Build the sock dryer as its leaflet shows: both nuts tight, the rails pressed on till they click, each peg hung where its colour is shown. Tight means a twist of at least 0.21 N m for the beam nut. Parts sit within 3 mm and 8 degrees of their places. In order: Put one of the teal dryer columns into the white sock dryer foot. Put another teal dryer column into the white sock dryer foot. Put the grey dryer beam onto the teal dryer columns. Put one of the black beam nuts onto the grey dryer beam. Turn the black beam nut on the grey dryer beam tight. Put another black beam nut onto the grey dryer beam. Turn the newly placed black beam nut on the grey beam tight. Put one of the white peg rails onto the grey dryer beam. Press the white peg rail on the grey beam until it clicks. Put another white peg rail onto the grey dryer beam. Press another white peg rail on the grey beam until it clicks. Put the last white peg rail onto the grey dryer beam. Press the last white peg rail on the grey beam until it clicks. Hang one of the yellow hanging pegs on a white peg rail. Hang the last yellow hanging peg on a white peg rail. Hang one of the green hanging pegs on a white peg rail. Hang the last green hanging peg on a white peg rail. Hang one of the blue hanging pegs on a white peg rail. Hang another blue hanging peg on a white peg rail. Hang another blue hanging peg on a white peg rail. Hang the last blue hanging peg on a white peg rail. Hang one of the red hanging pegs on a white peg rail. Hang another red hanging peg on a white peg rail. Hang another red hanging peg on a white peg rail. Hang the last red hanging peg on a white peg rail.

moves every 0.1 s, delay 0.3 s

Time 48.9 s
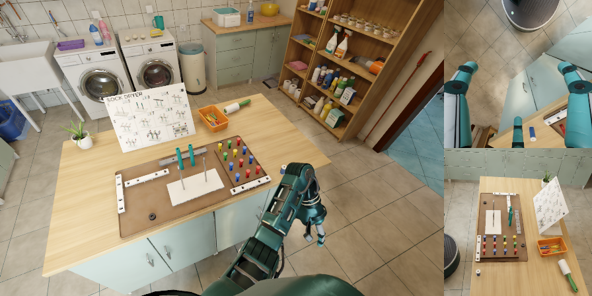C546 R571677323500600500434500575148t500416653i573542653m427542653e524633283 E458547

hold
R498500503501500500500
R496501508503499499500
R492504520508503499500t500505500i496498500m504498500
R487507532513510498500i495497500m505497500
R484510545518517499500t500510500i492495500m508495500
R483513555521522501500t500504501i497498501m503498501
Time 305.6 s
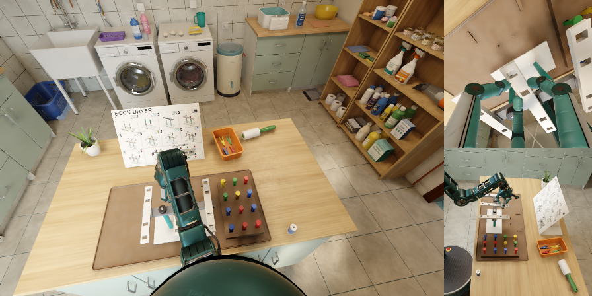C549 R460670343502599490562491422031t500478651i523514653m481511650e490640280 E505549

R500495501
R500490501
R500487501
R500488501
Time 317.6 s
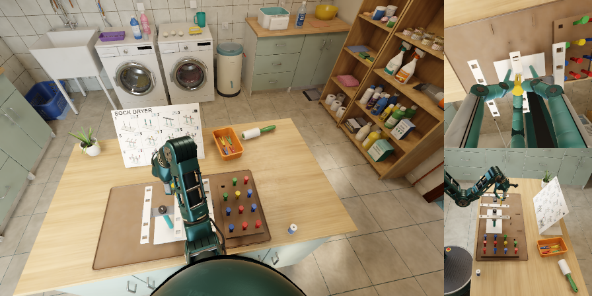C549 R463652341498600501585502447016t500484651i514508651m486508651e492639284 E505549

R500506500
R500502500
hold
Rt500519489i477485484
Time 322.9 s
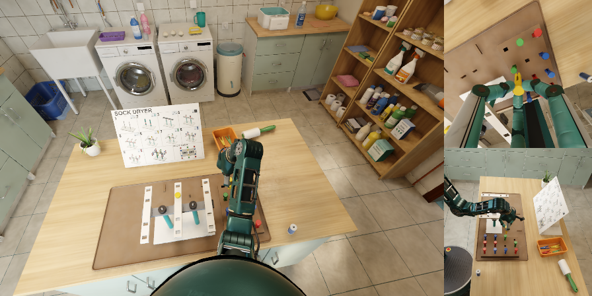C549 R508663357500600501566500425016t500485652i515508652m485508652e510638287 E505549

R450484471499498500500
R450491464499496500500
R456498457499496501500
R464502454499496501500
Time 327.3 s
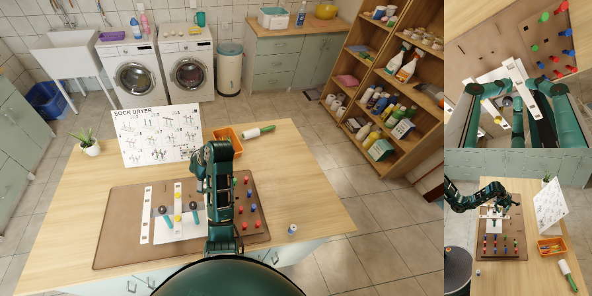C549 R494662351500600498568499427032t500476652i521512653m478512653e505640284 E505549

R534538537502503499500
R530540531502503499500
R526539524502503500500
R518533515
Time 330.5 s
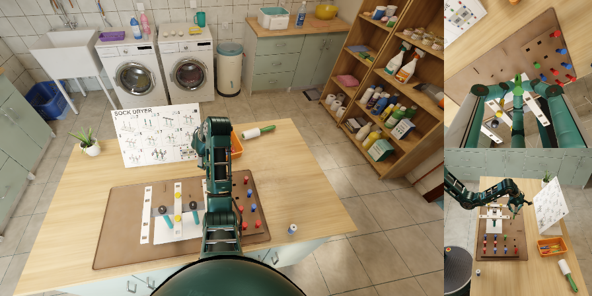C549 R485650363501600501561500421015t500485651i514508652m486508652e500631296 E505549

R458511480
R473518488
R487516495500499501500
R496510499
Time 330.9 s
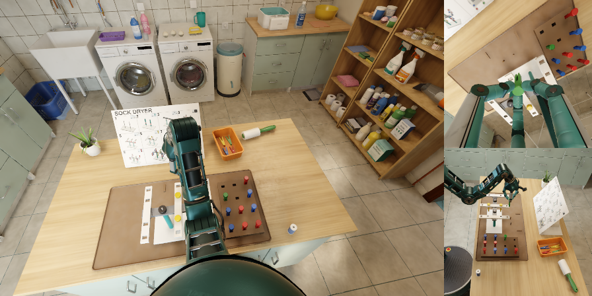C549 R465648354501600500561500421015t500485651i514508652m486508652e490633292 E505549

hold
hold
hold
R498501500499498500500
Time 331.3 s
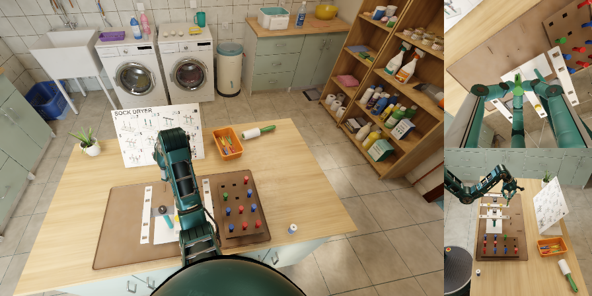C549 R461652352500600500562500421015t500485651i514508652m486508652e489635289 E505549

R498502501499496501500
R499502501
R500502500
R500505499
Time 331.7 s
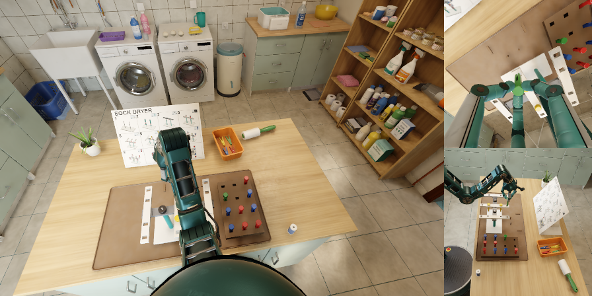C549 R461653352500600499564500423015t500485651i514508652m486508652e489635290 E505549

R499508499
R499506499
hold
hold
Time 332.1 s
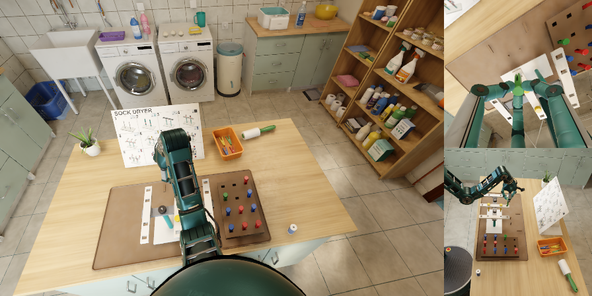C549 R460654353499600500564500424015t500485651i514508651m486508651e489635289 E505549

hold
R500502500
R499500500
R499497500
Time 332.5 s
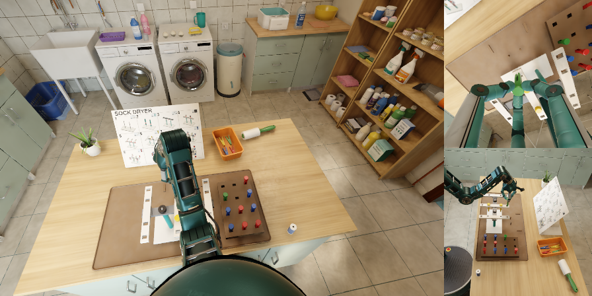C549 R460654353499600500564501424015t500485651i514508651m486508651e489635289 E505549

R500494500
hold
hold
R500499500
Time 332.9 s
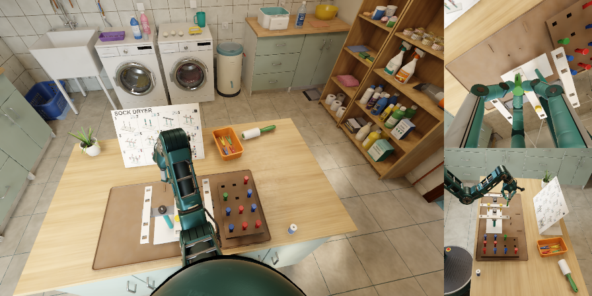C549 R460653352499600499564500424015t500485651i514508651m486508652e489635289 E505549

hold
hold
hold
R501501500499499500500
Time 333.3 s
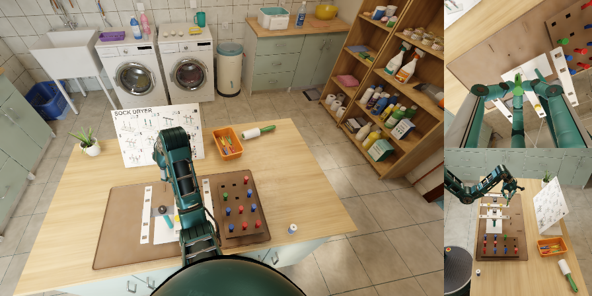C549 R460652352499600499564500424015t500485651i514508651m486508652e489635290 E505549

R503502499498499500500
hold
R501502499m525487484
R500505499m525487484
R499506499m525487484
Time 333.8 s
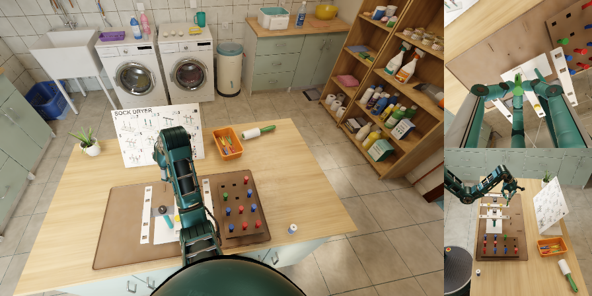C549 R461652352499600498565499424015t500485651i514508651m486508652e489634290 E505549

R500504499m525487484
Rm525487483
Rt500516491m525487483
R500500500m525487484
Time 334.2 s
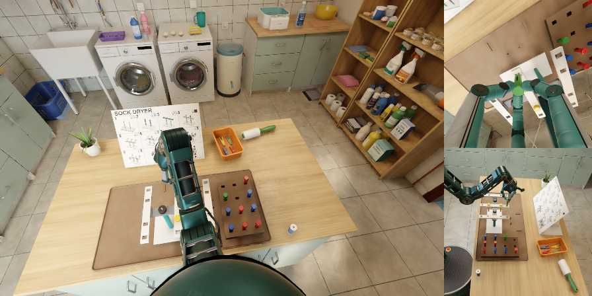C549 R461654352499600497565499424015t500485651i514508651m486508652e489635289 E505549

R500501500m525487483
R500506500t500517491i476486483m525487483
R500513500m525487483
R500523501m525487483
R501529500m525487483
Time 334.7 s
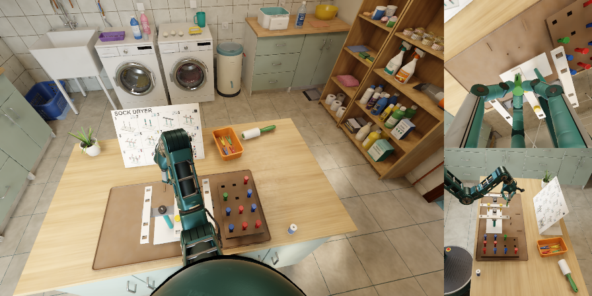C549 R461655352499600497565499424015t500485651i514508651m486508651e489636288 E505549

R501525500m525487483
R500516500t500513493i481489488m520490488
R500509500t500504498i493496497m507496497
R500503499t500499500i501500500m499500500
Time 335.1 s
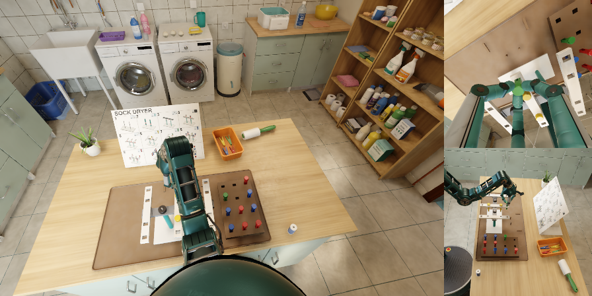C549 R461663352499600497565498424015t500485651i514508651m486508651e491638285 E505549

R501493500t500499500
R503484501t500501500
R512475507501499500500t500500499i500500499m500500499
R522473512501498500500t500497500i503501500m497501500
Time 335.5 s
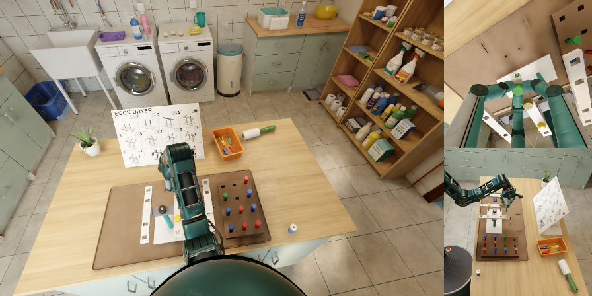C549 R461668351499600497565498424019t500483651i515509652m484509652e491639284 E505549

R535481518501497500500t500493500i505503500m496502499
R541493521501496499500t500494501m496503500
R534500517501497499500t500496501m497502501
R521502510i502501501
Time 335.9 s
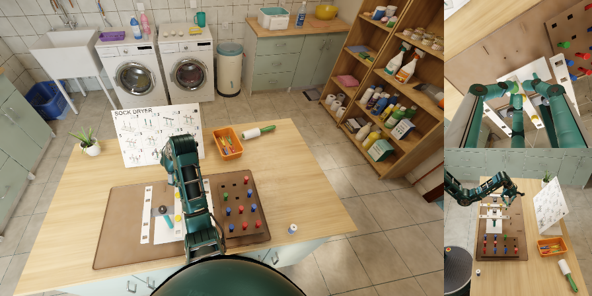C549 R466659354499600498566499425021t500482651i516509651m483510652e493636288 E505549

R509501504
hold
hold
hold
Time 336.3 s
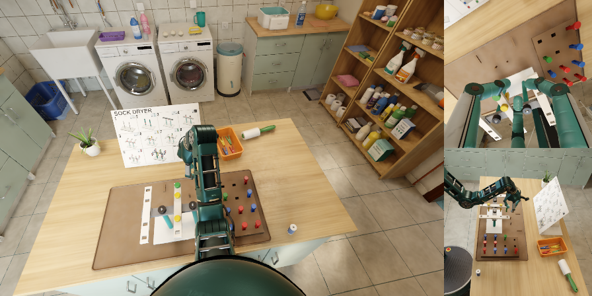C549 R479658361500600500569500428032t500476652i520512652m479512652e498634292 E505549

B499500500
B490500500
B476500499
R499499497501499500500 B462500494
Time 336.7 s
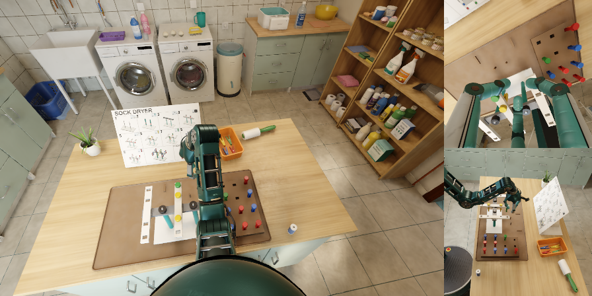C549 R480658361500600500569500428033t500476652i521512653m478512653e499634293 E505549

B458501489
B466501490
R501498498 B482501492
hold
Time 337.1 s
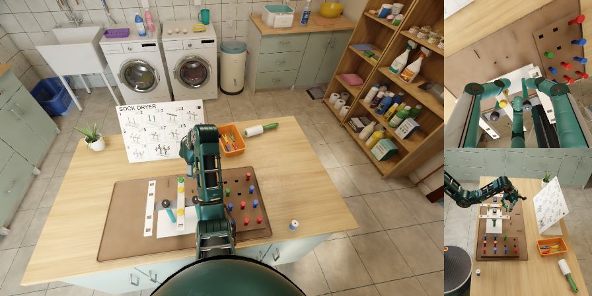C549 R480658360500600500570500428033t500476652i521512653m478512653e499634288 E505549

hold
hold
hold
hold
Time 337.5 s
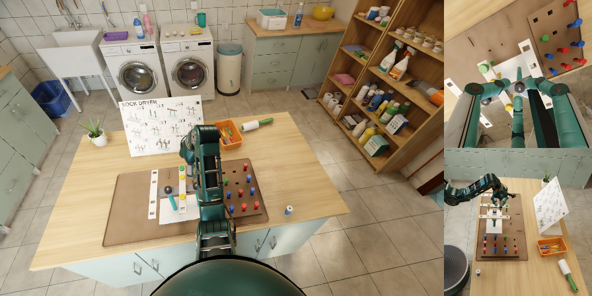C548 R480657362500600501570501428033t500476652i521512653m478512653e498634294 E505549

hold
hold
hold
hold
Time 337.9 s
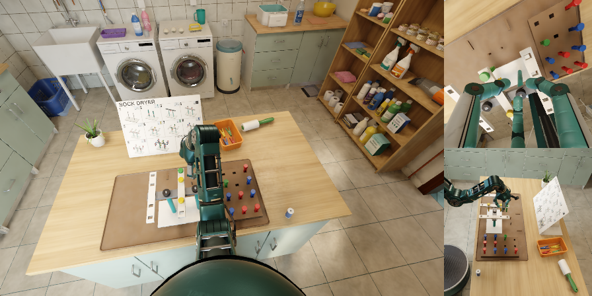C549 R480658361500600500570500428033t500476652i521512653m478512653e499634292 E505549

hold
R506499501 B500500500
R514498505500499500500
R530500512500497500500
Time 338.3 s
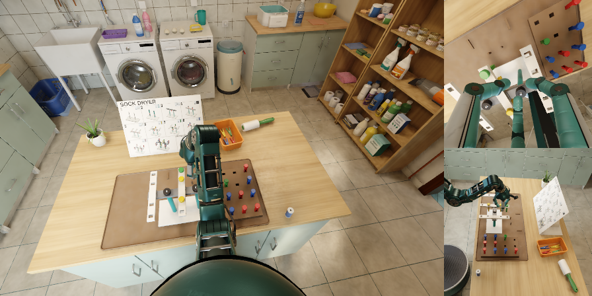C549 R480658361500600500570500428033t500476652i521512653m478512653e498634292 E505549

R544505518500495500500
R549516522500496500500
R545527522500497500500
R536541518500498500500
